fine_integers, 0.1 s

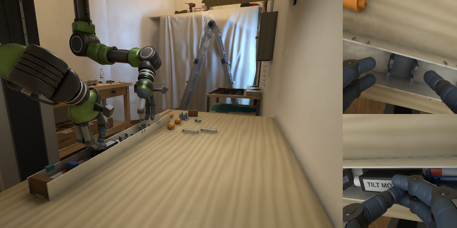R 415 -110 49, 0 30 -95, 0 -95 -30, 0, tips 0 0 142, 12 -1 144, -12 -1 144. L 417 144 59, -1 4 -100, 18 -98 -4, 58, tips 0 38 145, 12 -37 146, -12 -37 146. Base. Camera 781 -494 246, -37 90 -22, 93 38 0
41534,-10983,4863,-28400,6,4,0,0,-36,14163,1152,-68,14417,-1151,-74,14420,41713,14406,5913,-30925,-2869,69,5801,0,3812,14500,1151,-3707,14620,-1152,-3691,14650,0,0,0

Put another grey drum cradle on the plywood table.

41394,-10936,3967,-28474,28,93,0,0,1767,13117,1151,-1413,13702,-1151,-1487,13660,41696,14001,2777,-30913,-3004,80,5814,0,3802,14501,1151,-3674,14616,-1152,-3725,14653,-13,-2,-2
